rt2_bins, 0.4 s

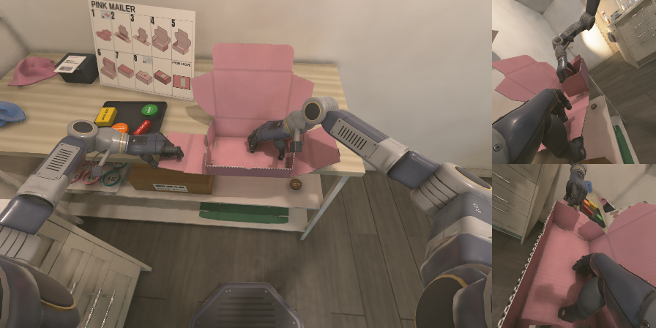R 547 -65 16, 1 1 -100, 35 94 1, 78, tips 15 -1 124, 21 93 125, 4 92 124, -13 94 121, -28 95 107. L 505 232 19, 7 -42 -90, -15 89 -43, 34, tips 16 -13 109, 15 -80 110, 6 -44 75, -10 -40 66, -21 -39 60. Base. Head 0 55. Camera 102 1 596, 57 0 -82, 0 -100 0

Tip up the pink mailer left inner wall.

0 128 128 128 128 128 128 53 128 128 128 128 128 128 128 128 128 128 128 128 128 128 128 129 112 171 122 127 128 167 128 128 128 128 128 128 128 128 128 128 128 128 128 128 128 128 128 128 128 128
